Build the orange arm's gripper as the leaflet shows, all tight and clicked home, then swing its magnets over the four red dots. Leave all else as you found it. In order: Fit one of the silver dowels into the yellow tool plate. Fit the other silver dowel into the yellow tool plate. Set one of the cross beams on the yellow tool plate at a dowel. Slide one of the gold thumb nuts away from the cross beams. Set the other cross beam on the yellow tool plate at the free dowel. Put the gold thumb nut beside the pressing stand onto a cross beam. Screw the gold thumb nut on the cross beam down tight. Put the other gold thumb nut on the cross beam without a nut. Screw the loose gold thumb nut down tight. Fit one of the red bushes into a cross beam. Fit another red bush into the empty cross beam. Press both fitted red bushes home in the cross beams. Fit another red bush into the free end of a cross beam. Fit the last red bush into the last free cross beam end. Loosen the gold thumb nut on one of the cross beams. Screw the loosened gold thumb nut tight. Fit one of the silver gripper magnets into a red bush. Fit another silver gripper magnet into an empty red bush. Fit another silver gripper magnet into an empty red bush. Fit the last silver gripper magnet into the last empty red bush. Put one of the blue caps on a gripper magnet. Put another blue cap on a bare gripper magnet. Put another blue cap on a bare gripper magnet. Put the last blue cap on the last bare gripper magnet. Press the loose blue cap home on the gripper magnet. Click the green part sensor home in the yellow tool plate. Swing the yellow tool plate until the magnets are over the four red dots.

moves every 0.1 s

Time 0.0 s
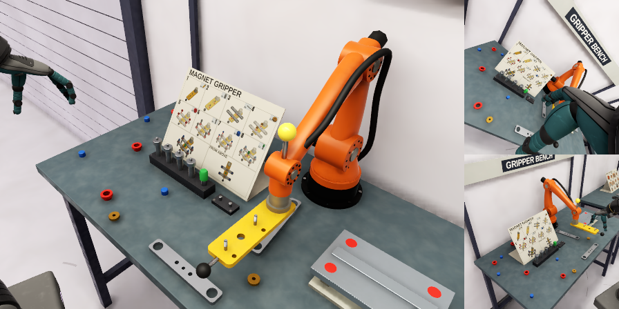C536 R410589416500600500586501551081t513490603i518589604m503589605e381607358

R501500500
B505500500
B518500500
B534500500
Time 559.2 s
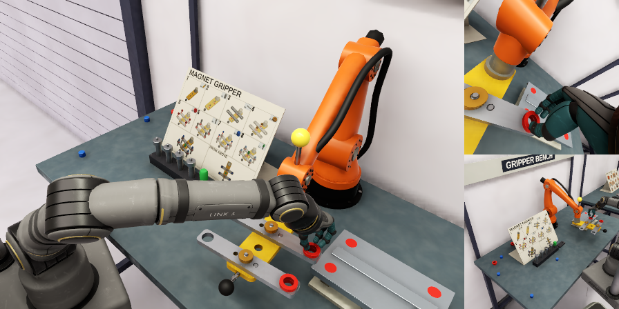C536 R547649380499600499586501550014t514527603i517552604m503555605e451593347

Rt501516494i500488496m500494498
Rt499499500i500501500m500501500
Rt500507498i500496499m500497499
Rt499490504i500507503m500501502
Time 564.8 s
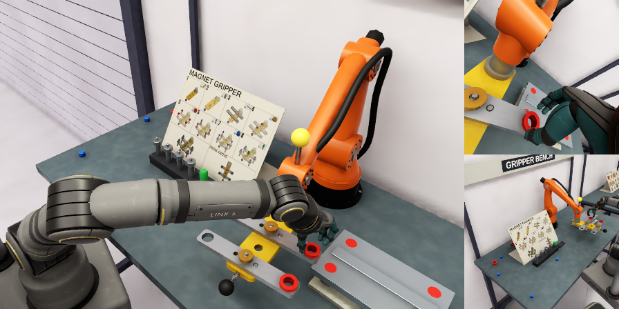C536 R547650380499600499586501550043t513512605i518567606m503567606e451593347

hold
hold
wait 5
R501500500500497500500
R501501500500495500500
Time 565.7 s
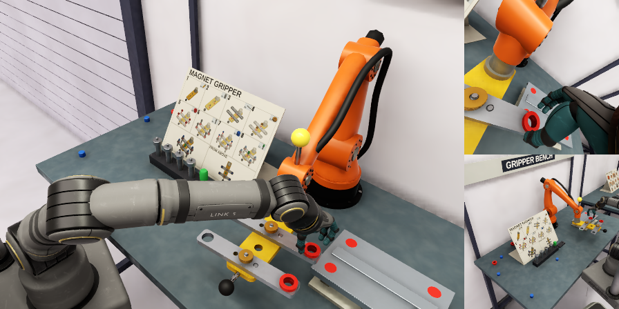C536 R547650380499600499586501551046t513510605i518568606m503569606e452593347

R501502501500493500500
R500504501500493500500
R500506501500495500500
R500507500
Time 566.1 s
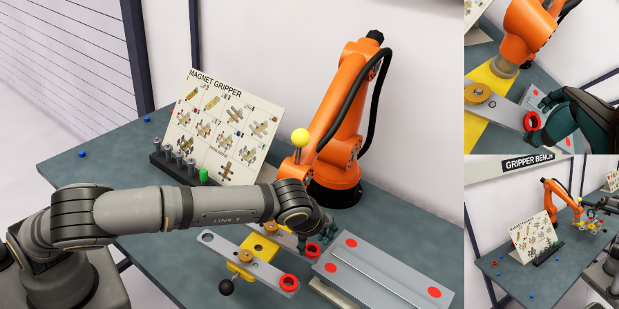C536 R547651380499600499582501557046t513510605i518568606m503569606e453595345

R500507500
R500506500
hold
R500503500
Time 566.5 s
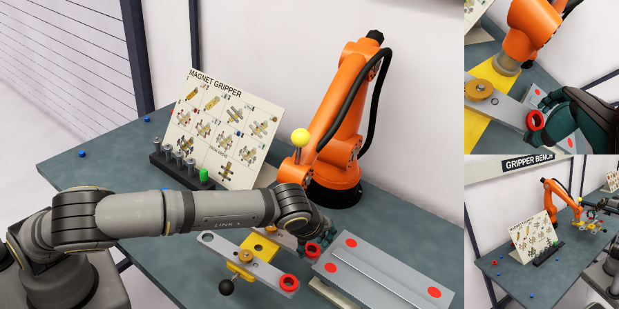C536 R547653380499600499582501558046t513510605i518568606m503569606e453596344

hold
hold
hold
hold
R501499502t500506500i500495500m500495500
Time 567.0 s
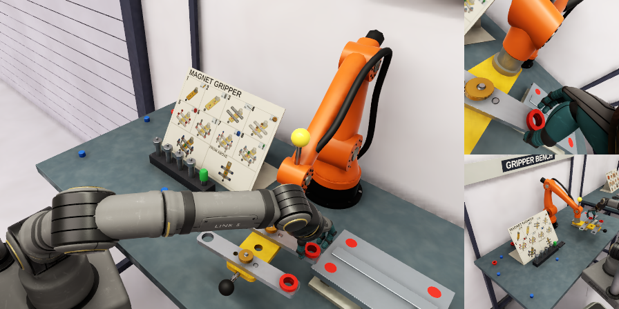C536 R547653380499600499582501558046t513510605i518568606m503568606e453596344

R501499503e500498505
Ri500495500m500494500
Rt500505500i500495500m500495500
Rt500503499i500497499m500499499
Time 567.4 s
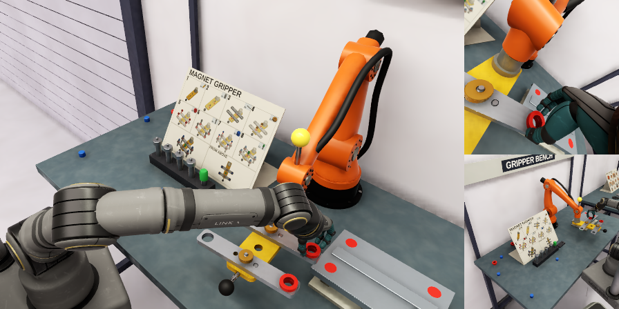C536 R547653381499600499582501558033t513516605i518562606m503562606e453596346

Rt500508499i500495499m500498499
Rt499500500i500499500m500499500
Rt500503500i500498500m500498500
Rt500507499i500496500m500497500
Ri500495499m500497499
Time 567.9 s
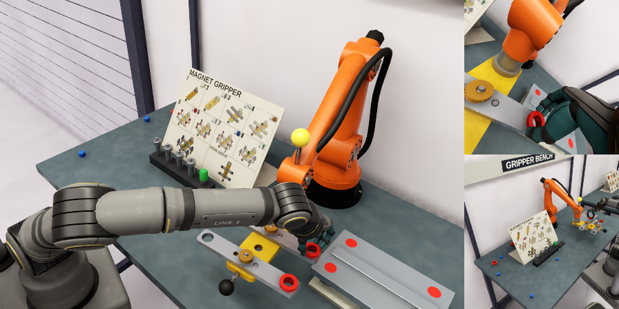C536 R547653381499600499582501558029t513517604i518559605m503560605e453596346

hold
Rm500497499
Rt500503499i500499500m500498500
Rt499502500
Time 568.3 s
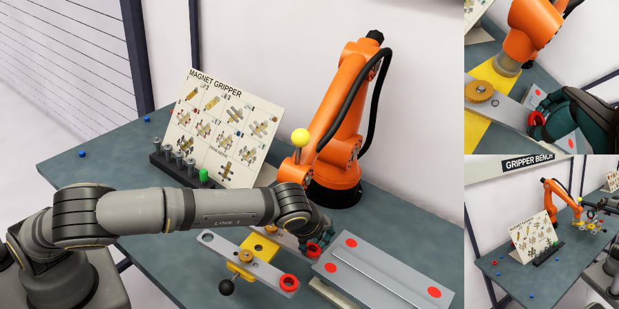C536 R547653381499600499582501558026t513519604i518557605m503559605e453596346

R500500500t499501500m500499500
R500499500i499500500
R500498500m500499500
R500497500t500502500
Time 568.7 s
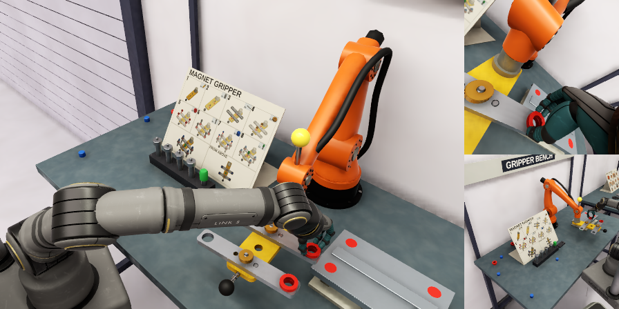C536 R547653381499600499582501558028t513518605i518558605m503559605e453596346

Ri500501500m500501500
R501499500
hold
hold
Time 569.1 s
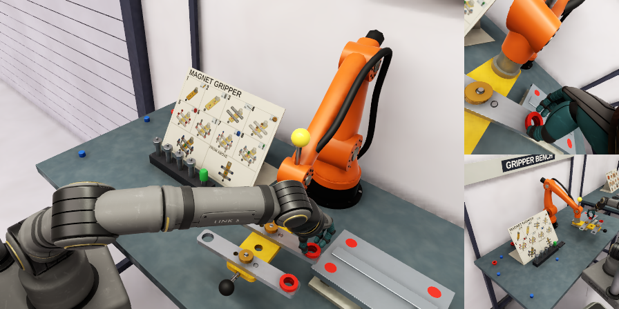C536 R547652381499600499582501558028t513519604i517559605m503560605e453595346

hold
Rt500499500i500501500
hold
hold
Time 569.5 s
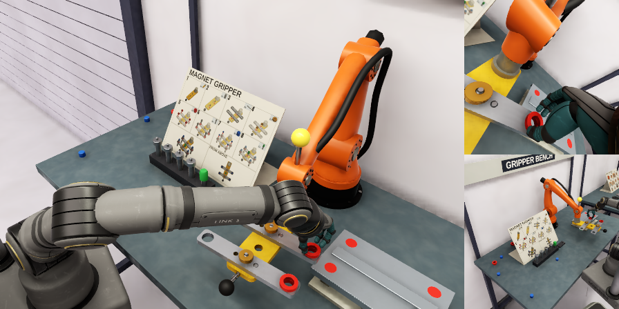C536 R547652381499600499582501558029t513518604i518560605m503560605e453595346

hold
hold
Rt500499500i500502500m500502500
Rt500493500i500507500m500508500
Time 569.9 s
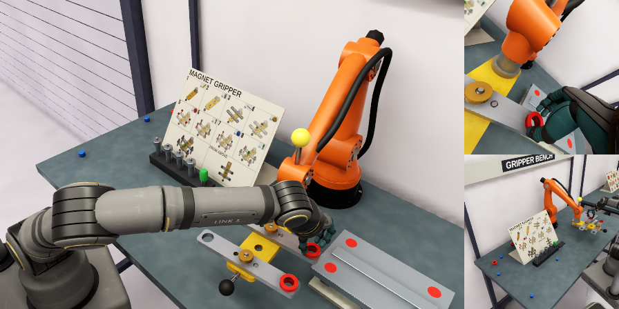C536 R547652381499600499582501558031t513517604i518561605m503561605e453595346

Rt500492500i500508500m500509500
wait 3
Ri500501500
hold
hold
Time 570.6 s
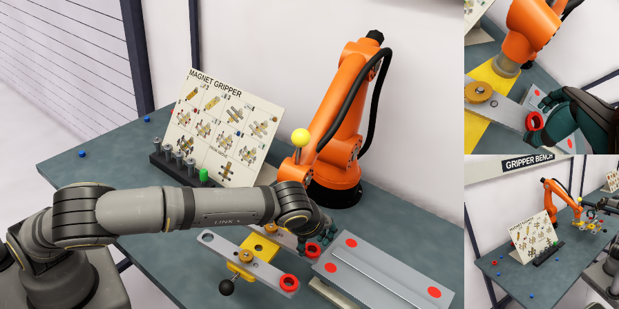C536 R547652381499600499582501558046t513510604i518568605m503569605e453596346

R500500500500498500500
R500500500500495500500
R500500499500492500500
R500500499500490500500
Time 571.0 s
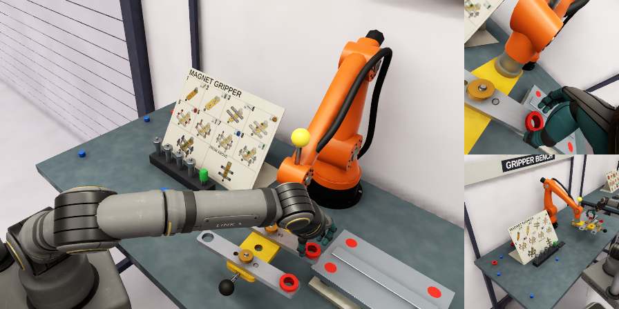C536 R547652381499600499579501561046t513510604i518569605m503569605e454597345

R500500499500488500500
R500500499500486500500
R500500499500485500500
R500500500500485500500
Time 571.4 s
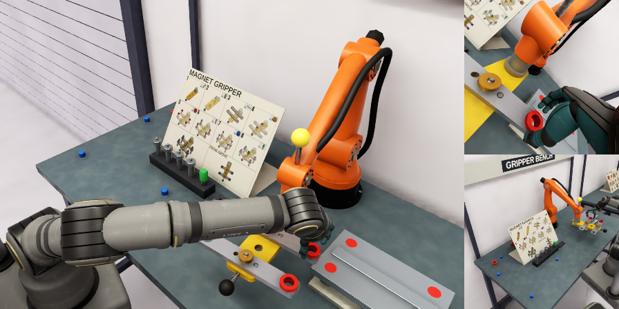C536 R547652380499600499567501574046t513510604i518569605m503569605e456600343

R500501500500488500500
R500502500500492500500
R500503500
hold
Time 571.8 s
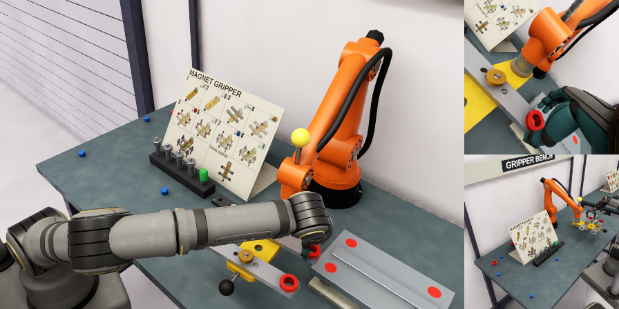C536 R547653380500600499560501580046t513510604i518569605m503569605e458604342

R500502500
R500502500
hold
hold
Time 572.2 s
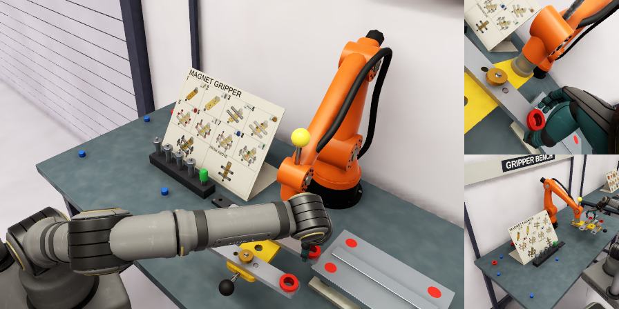C536 R547653380500600499560501580046t513510604i518569605m503569605e458604342

hold
hold
hold
R500500501
R499501501
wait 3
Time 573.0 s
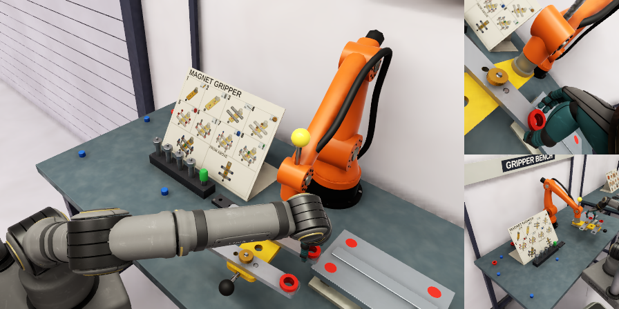C536 R547654380500600499560501580046t513510604i518569605m503569605e458604342

Rt500503500i500497500m500498500
Rt500505500i500495500m500495500
Rt500505500i500495500
Rt500505500i500495500m500495500
Rt500501500i500499500m500499500
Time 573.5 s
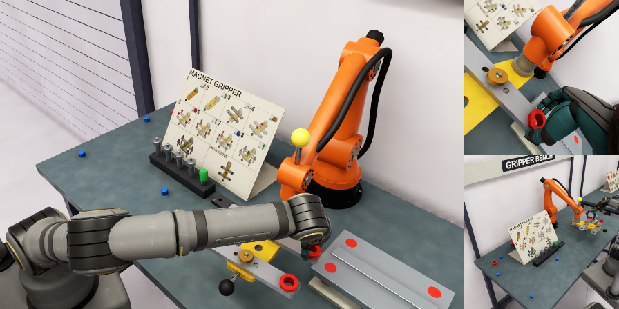C536 R547654380500600499560501580037t513514604i518563605m503564605e458604342

Rt500504500i500498500m500499500
Rt500501500m500498500
Rt500502500m500499500
Rt500506499i500496500m500498500
Rt500501500i500499500m501500500
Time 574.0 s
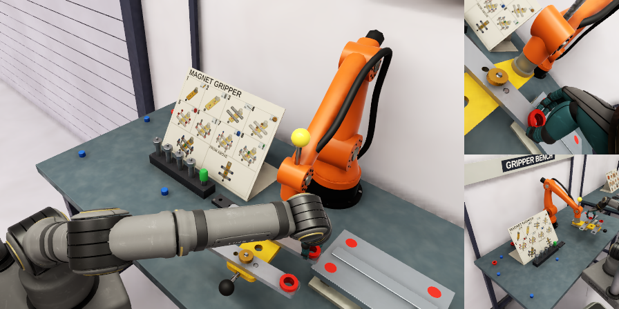C536 R547654380500600499560501580031t513518604i518561605m503562605e458604342

Rt500505500i500497500m500499500
Rt500507499i500496499m500498500
hold
Ri500496499m500497500
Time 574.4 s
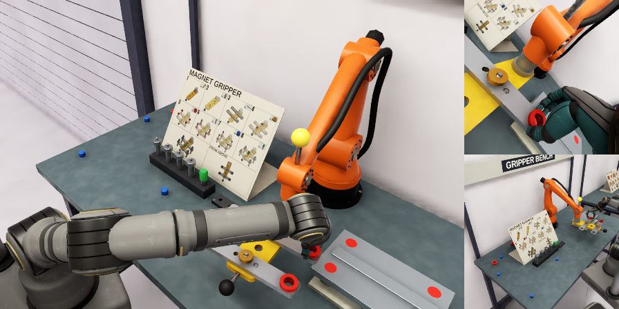C536 R547654380500600499560501580030t513518604i518560605m503562605e458604342

Rt500504500i500497500m500498500
Rt500503500i500498500
Rt500502500
Ri500499500m500499500
hold
Rt500502500
hold
Rt500501500
hold
Ri500499500
hold
R501499500
hold
R501498500
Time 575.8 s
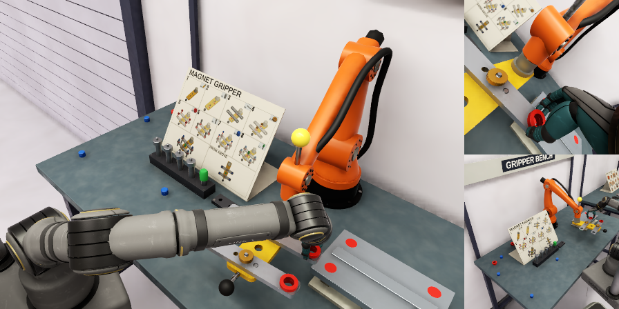C536 R547653380499600499560501580031t513517605i518561606m503561606e458604342

hold
R500498500
hold
hold
hold
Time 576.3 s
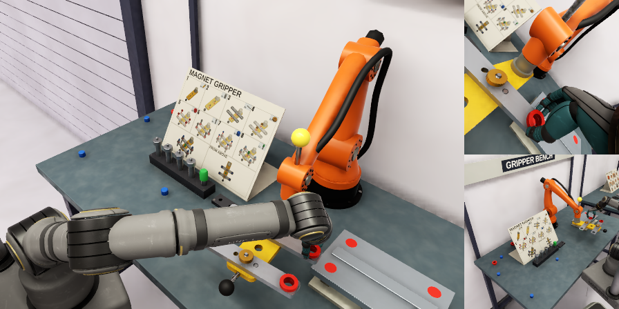C536 R547653380500600499560501580031t513517605i518561606m503561606e458603342

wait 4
Rt500500499i500501500m501500500
Rt500497500i500504500m501503500
Rt500494500i500507500m500506500
Rt500493500i500507500m500507500
hold
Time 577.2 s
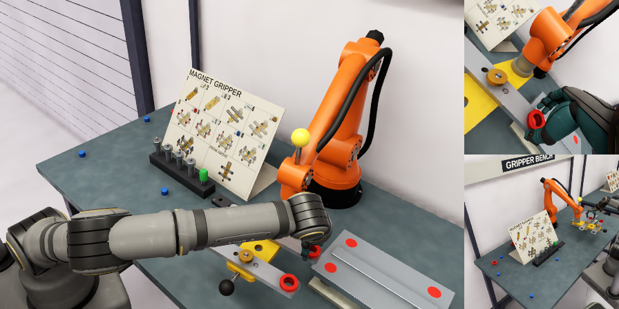C536 R547653380500600499560501580043t513512605i518567606m503567606e458604342

hold
Rt500499500
hold
R501498500
R501496500
R501495501
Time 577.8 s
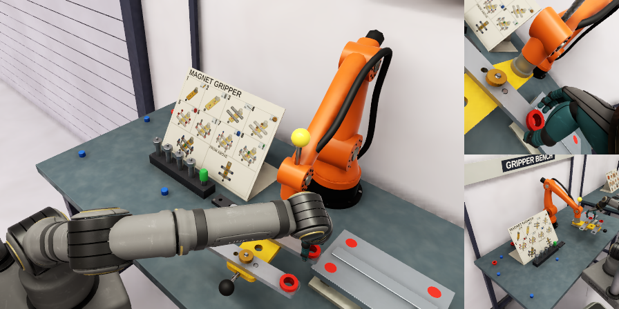C536 R547653380500600499560501580046t513510605i518569606m503569606e458604342

R500497501
hold
hold
hold
R498497502500503500500
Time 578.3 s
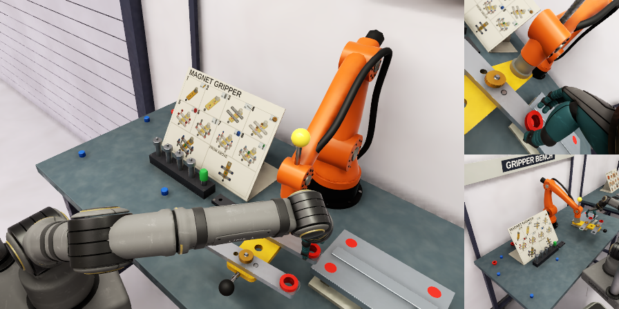C536 R547652380500600499560501580046t513510605i518569606m503569606e458603342

R496495503500507500500
R493492505500512500500
R491490507500516500500
R490488508500519500500
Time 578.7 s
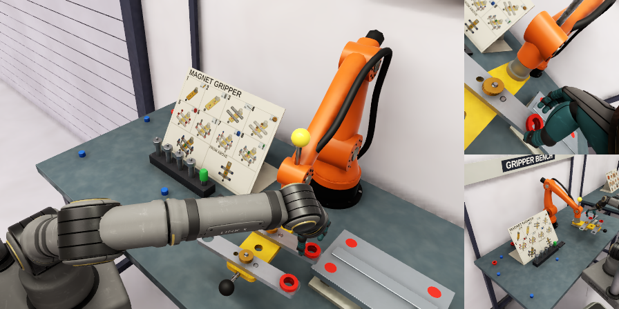C536 R545650381499600499569501573046t513510605i518569606m503569606e454599343

R489488509500520500500
R490488508500518500500
R492490507500515500500
R494492505500511500500
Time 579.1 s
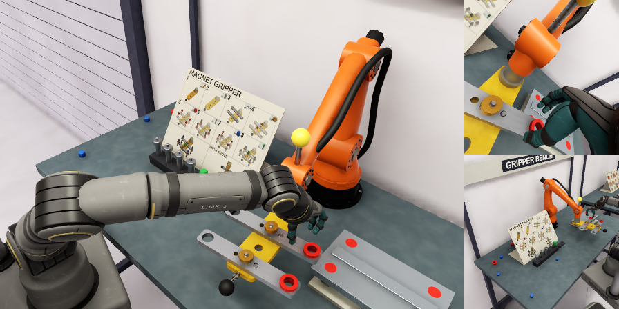C536 R542646384499600499583501556046t513510605i518569606m503569606e448591347

R496495503500507500500
R498497502500504500500
hold
hold
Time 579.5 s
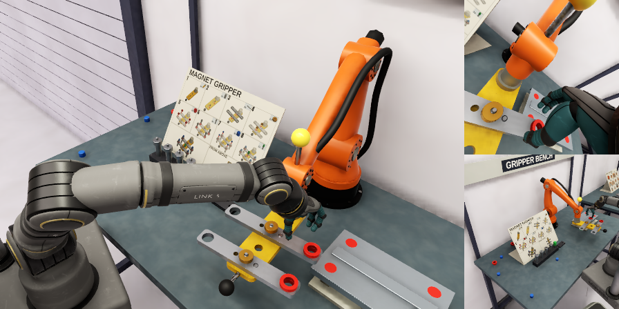C536 R541645385499600499586501551046t513510605i518569606m503569606e446588349

hold
hold
Rt513506500i500508499m500504500
Rt536525494i501525495m500515502
Rt545545481i503540486m500540495
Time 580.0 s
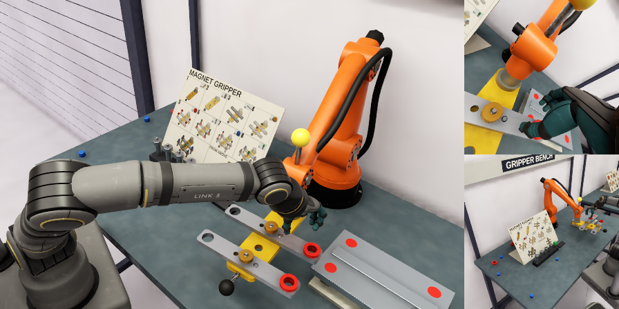C536 R541645385499600499586501551047t535521604i519583604m503578607e446588349

Rt533559467i504542479m500547488
Rt506558461i503526484m500539483
Rt489540472i501511490m500520488
Rt490516489i500503497m500509493
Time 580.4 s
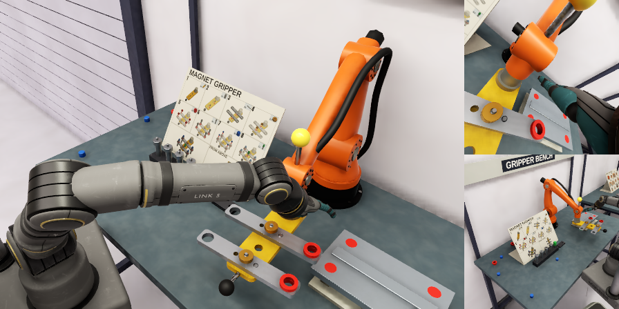C536 R541645385499600499586501551024t555583564i522616586m503623592e446588349

Rt496501501i497494506m500499500
Rt496488509i493470519m500469514
Rt489477511i492441522m500428503
Rt478468507i495433513m502421475
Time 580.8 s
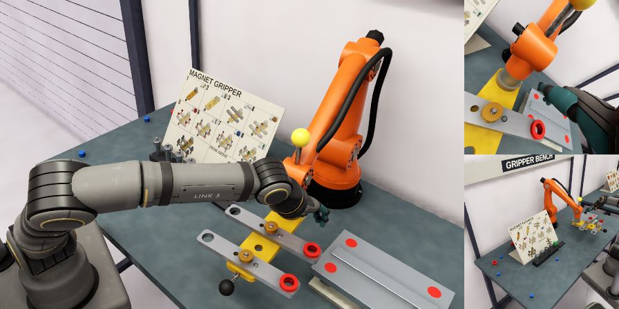C536 R541645385499600499586501551000t545570574i514579607m503575604e446588349

Rt471465497i499453503m502444458
Rt477473493i501476498
Rt487484495
Rt495494498i500497499
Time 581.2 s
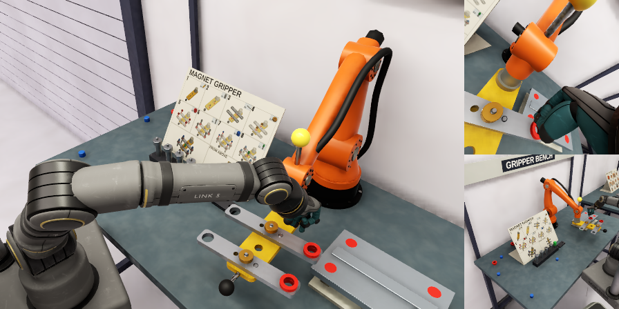C536 R541645385499600499586501551000t520540569i514544606m505537563e446588349

R500500500t499499499
R498500501500502500500t498498498i500496499
R496501502500503500500
R493501504500506500500t498498499
R490501505500507500500
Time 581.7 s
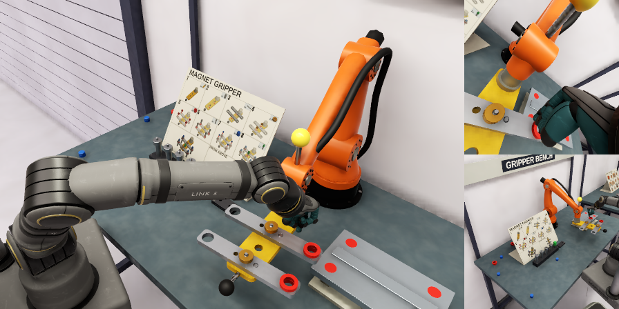C536 R540645386499600499588501548000t518538567i514541605m505537563e444587350

R487501506500509501500
R486501506500510501500
R485501506500511500500
R484502506500512500500
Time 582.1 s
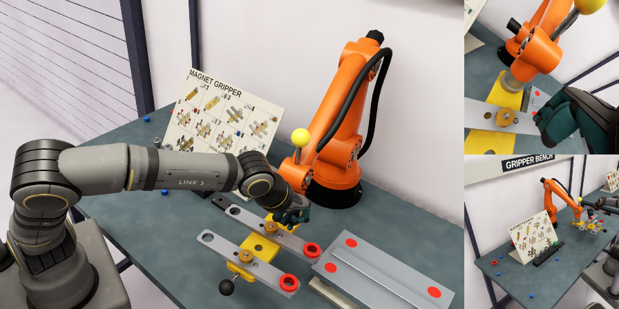C536 R535645388499600499592501538000t518537568i514540605m505537563e439583354

R485504506500511500500
R487507505500509500500
R492510504500506500500
R495512502
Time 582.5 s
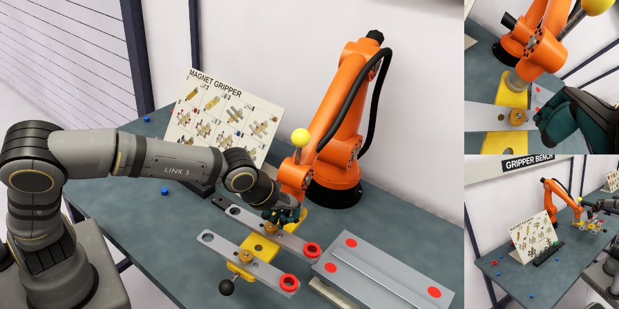C536 R531647389499600500596501528000t518537568i514540605m505537563e434579360

R498513502
R499512501
R499509501
R499506500
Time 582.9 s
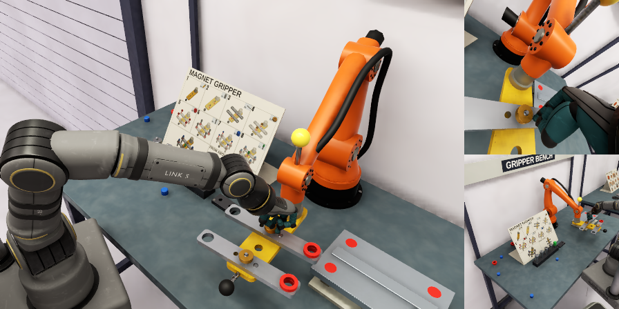C536 R530651390499600500596501527000t518537568i514540605m505537563e435579360

hold
R500502500
hold
hold
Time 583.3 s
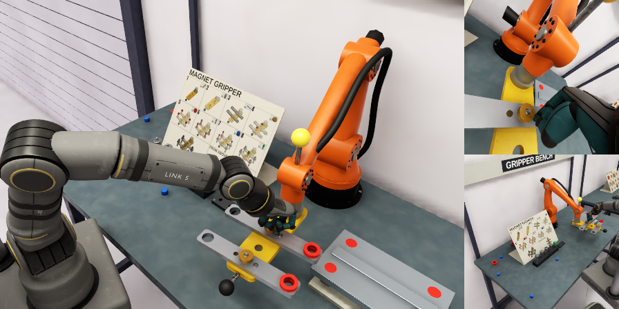C536 R530652390499600500596501527000t518537568i514540605m505537563e435580360

hold
R502500501
hold
R504501502
R504501502
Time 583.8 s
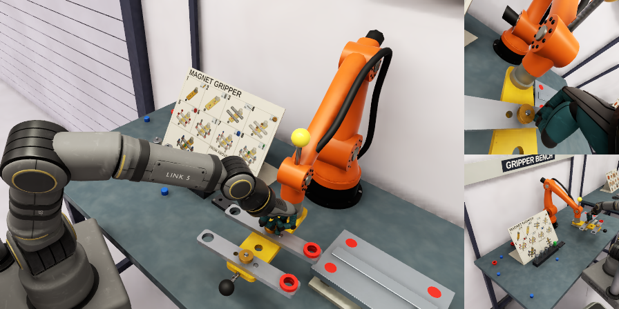C536 R530652390499600500596501527000t518537568i514540605m505537563e435580360

R505502502
R504503501
R503504501
R502505501
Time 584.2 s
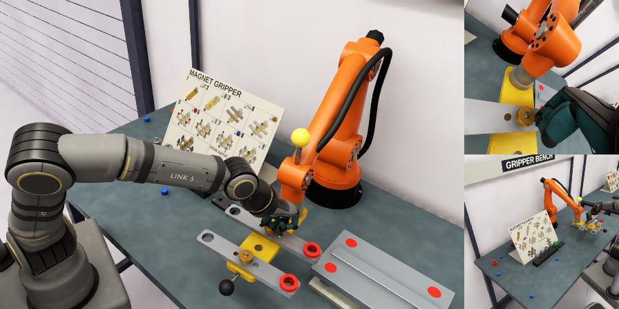C536 R531653391499600500596501526000t518537568i514540605m505537563e437580359

R501504500
R501504500
R500505499
hold
